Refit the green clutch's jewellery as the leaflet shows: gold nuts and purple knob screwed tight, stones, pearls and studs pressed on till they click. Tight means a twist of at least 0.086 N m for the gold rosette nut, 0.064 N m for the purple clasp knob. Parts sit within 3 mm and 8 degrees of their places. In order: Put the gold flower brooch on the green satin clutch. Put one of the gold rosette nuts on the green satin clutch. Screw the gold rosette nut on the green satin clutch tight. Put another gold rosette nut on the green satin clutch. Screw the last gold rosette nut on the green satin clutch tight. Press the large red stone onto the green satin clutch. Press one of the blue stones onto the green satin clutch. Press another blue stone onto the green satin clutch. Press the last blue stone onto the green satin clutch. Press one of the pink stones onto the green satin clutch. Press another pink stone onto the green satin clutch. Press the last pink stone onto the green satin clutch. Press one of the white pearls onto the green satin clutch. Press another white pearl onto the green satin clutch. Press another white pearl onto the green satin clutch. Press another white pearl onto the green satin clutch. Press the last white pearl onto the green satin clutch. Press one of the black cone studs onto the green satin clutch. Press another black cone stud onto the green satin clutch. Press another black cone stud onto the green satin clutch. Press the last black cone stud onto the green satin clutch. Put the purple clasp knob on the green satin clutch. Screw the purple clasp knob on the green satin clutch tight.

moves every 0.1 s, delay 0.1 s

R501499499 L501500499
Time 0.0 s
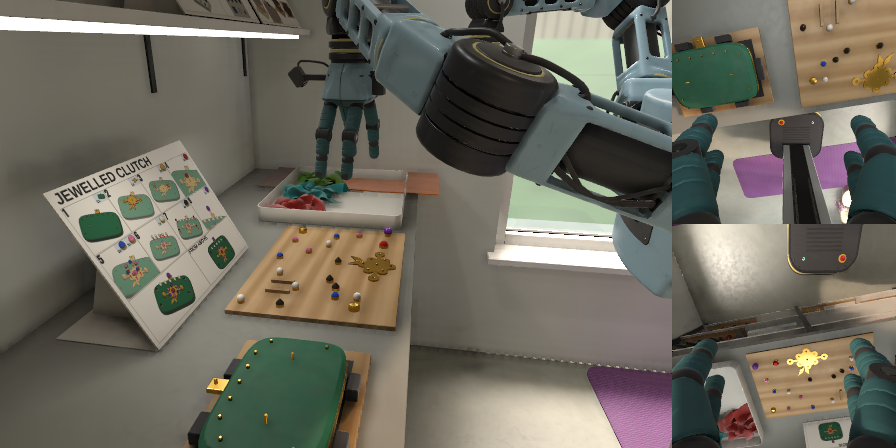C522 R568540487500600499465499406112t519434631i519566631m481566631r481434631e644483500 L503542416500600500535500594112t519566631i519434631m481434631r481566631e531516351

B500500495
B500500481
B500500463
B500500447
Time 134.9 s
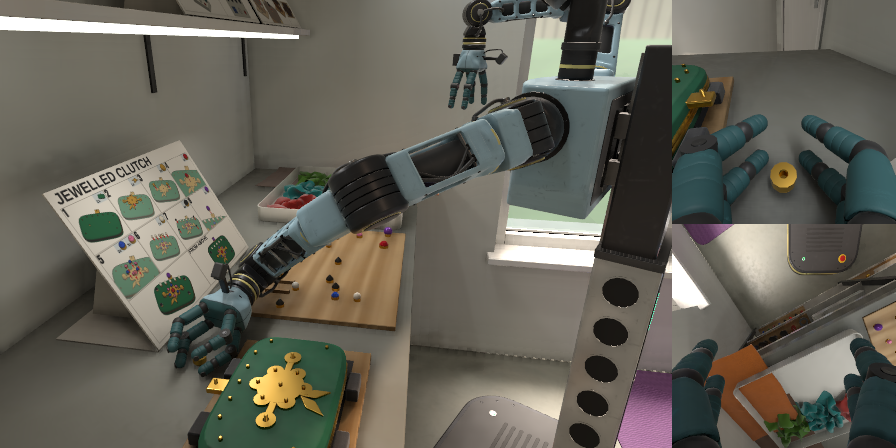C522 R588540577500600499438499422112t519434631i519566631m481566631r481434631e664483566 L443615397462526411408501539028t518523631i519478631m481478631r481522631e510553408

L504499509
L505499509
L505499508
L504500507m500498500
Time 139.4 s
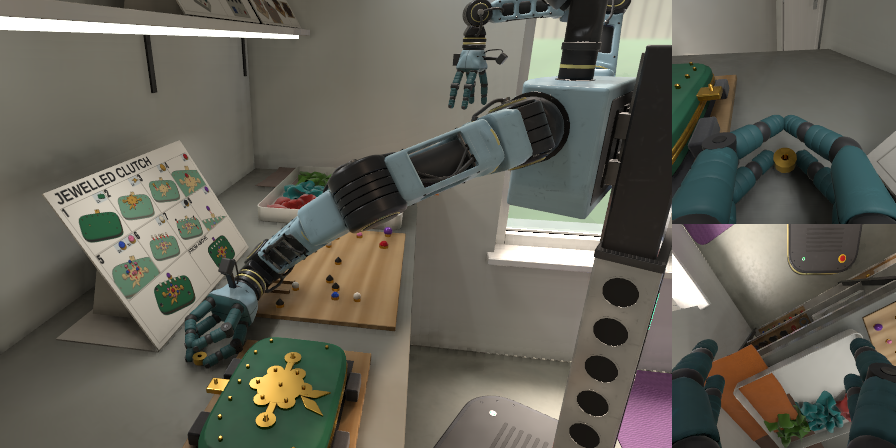C522 R588540578500600499438499422112t519434631i519566631m481566631r481434631e664483566 L445615401462525411408501539000t518506631i519493631m481484631r481518631e510554409

L502495501
L502491502
L503487504502499500500
L505484507508498497500
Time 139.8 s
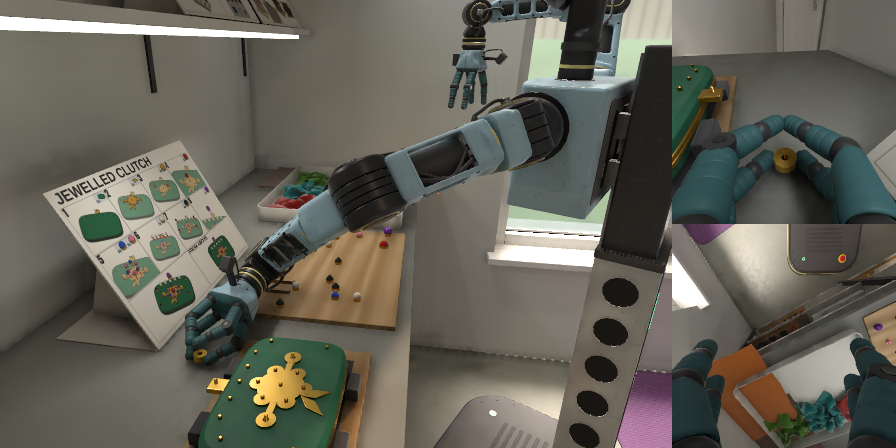C522 R588540577500600499438499422112t519434631i519566631m481566631r481434631e664483566 L445614401462525411408501539000t518506631i519493631m481484631r481518631e510553408

L506484509515497494500
L508485512520497492500
L509487513522496491500
L510488514523496491500
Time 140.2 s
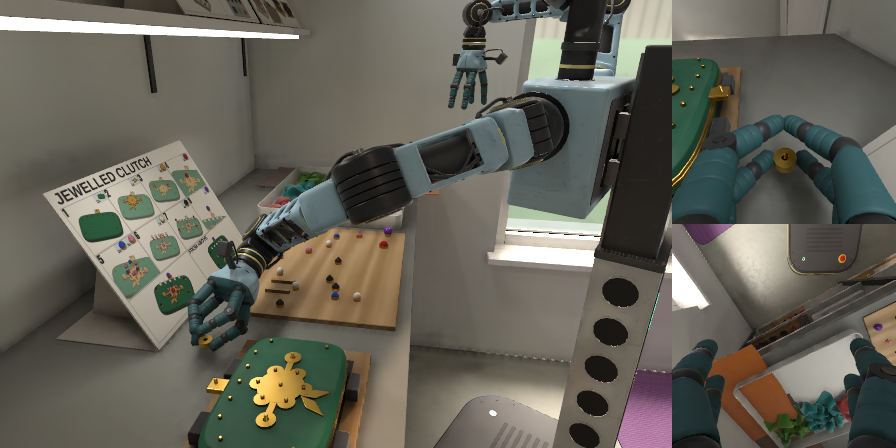C522 R588540577500600499438499422112t519434631i519566631m481566631r481434631e664483566 L447609405467542415407501537000t518506631i519493631m481484631r481518631e511549404

L511490514523496492500
L511492515524496492500
L512494515524496492500
L512495515524495492500
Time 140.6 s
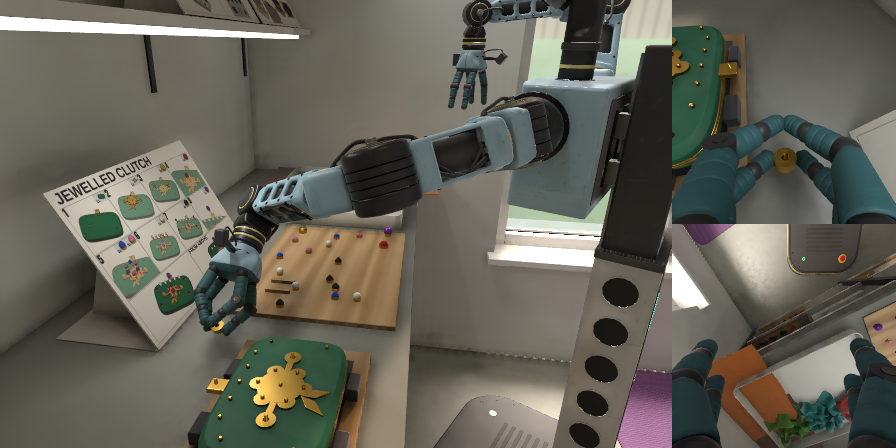C522 R588540577500600499438499422112t519434631i519566631m481566631r481434631e664483566 L450607410475565428406500533000t518506631i519493631m481484631r481518631e514544398

L513497514524496492500
L514498514524496492500
L515500513524496492500
L516501513524495493500
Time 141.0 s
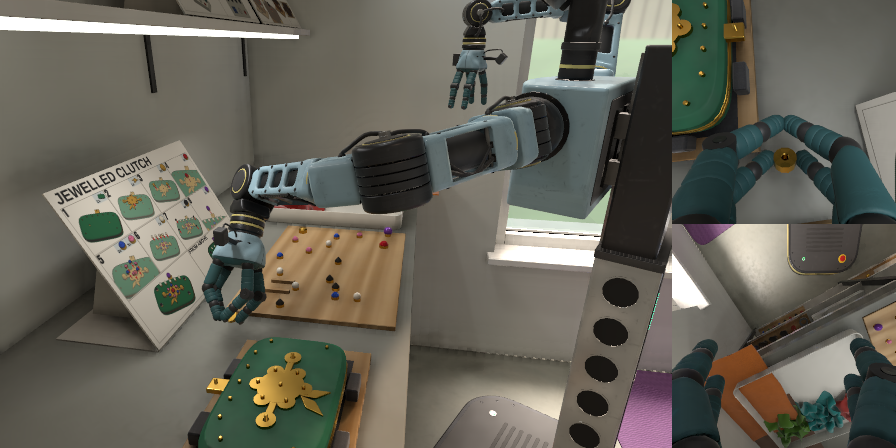C522 R588540577500600499438499422112t519434631i519566631m481566631r481434631e664483566 L454607415484583447404500529000t518506631i519493631m481484631r481518631e517542394

L516502513525495493500
L517503513525495494500
L517504512525496494500
L518505512525496494500
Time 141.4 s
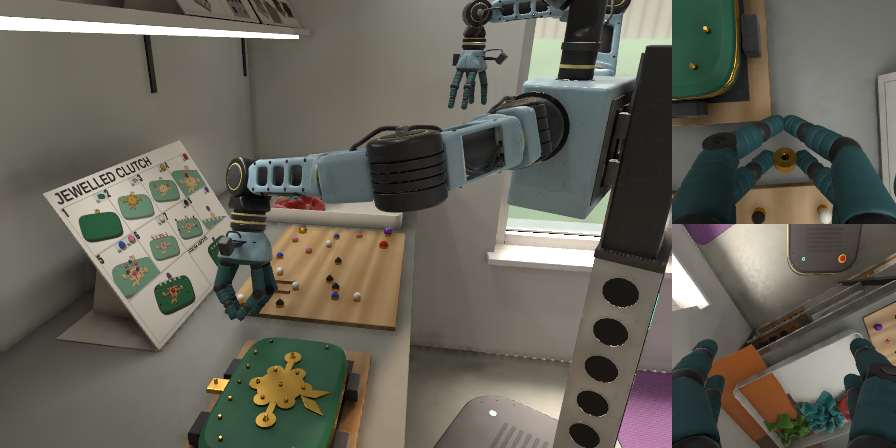C522 R588540577500600499438499422112t519434631i519566631m481566631r481434631e664483566 L460608420493595470403500525000t518506631i519493631m481484631r481518631e521539389

L519506511525496494500
L519507511525496494500
L519508510524496495500e518497485
L517510509518497496500e514500489
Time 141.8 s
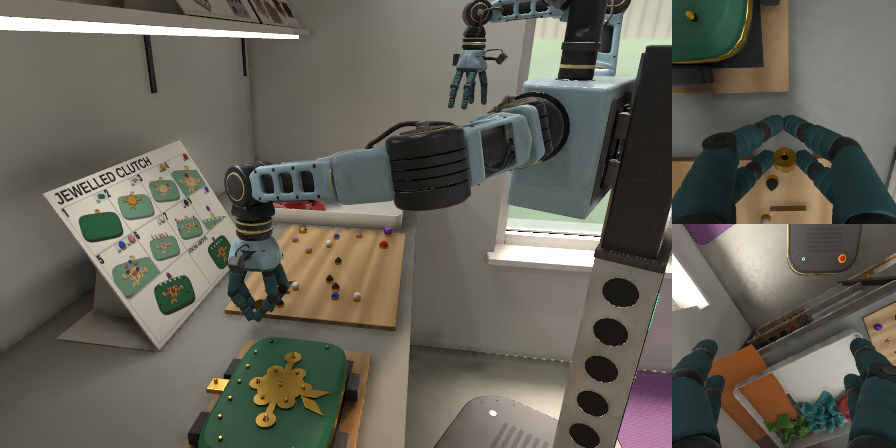C522 R588540577500600499438499422112t519434631i519566631m481566631r481434631e664483566 L465610424500600497402500521000t518506631i519493631m481484631r481518631e526537384

L514510507
L510509505505499499500r500494498
L506508504
hold
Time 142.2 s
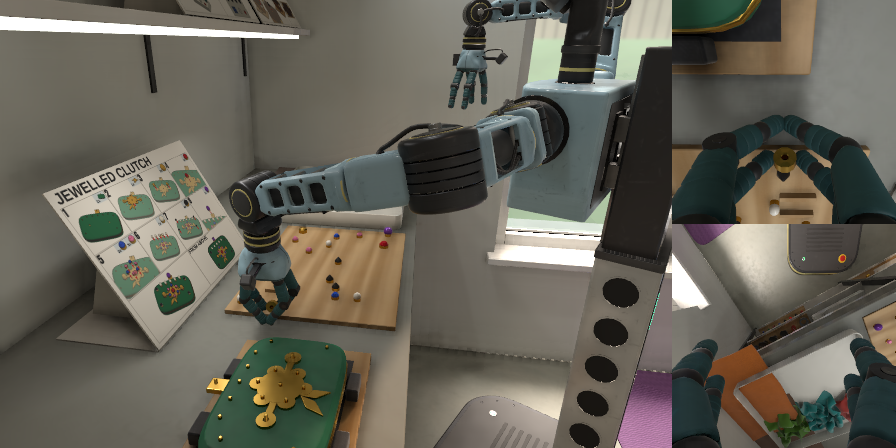C522 R588540577500600499438499422112t519434631i519566631m481566631r481434631e664484566 L469614427502600509402500519000t518506631i519493631m481484631r481518631e530537381

hold
hold
hold
L501501500501500500500
L501502501
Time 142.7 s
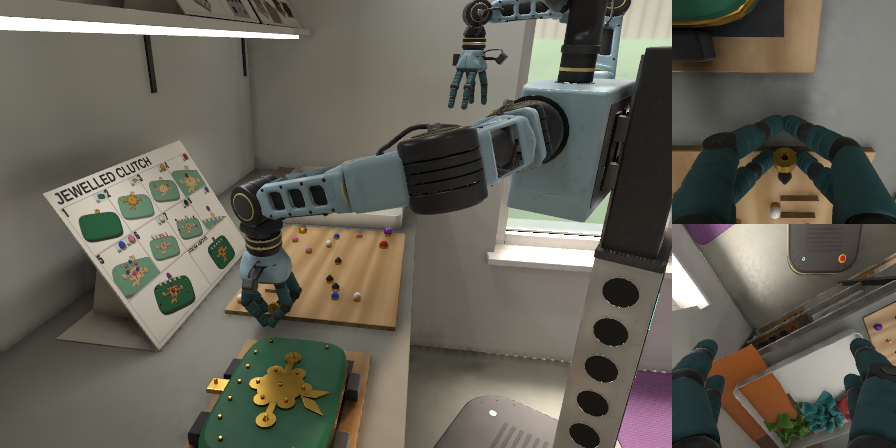C522 R588540577500600499438499422112t519434631i519566631m481566631r481434631e664484566 L470615427502599510402500518000t518506631i519493631m481484631r481518631e530537381

L501503501502500500500
L501503501503500500500
L501503501503500499500
L501503501503500499500
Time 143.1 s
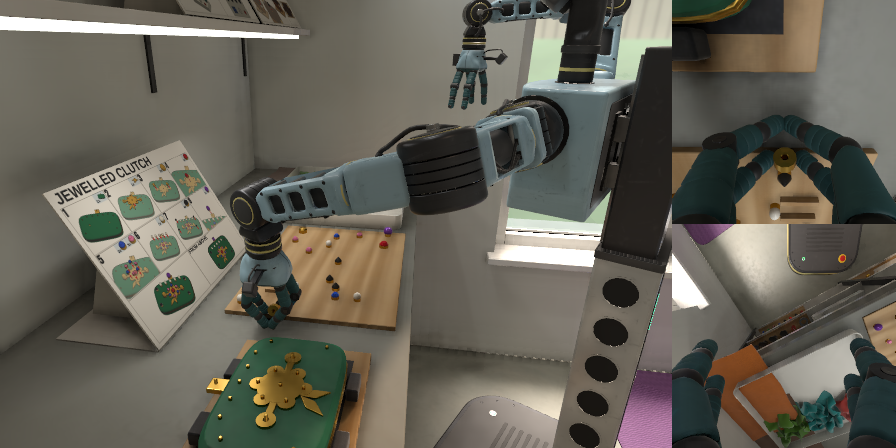C522 R588540577500600499438499422112t519434631i519566631m481566631r481434631e664484566 L470616427502599512402500518000t518506631i519493631m481484631r481518631e530537381

hold
hold
hold
hold
Lt500503500i500499499m500502499r500498499
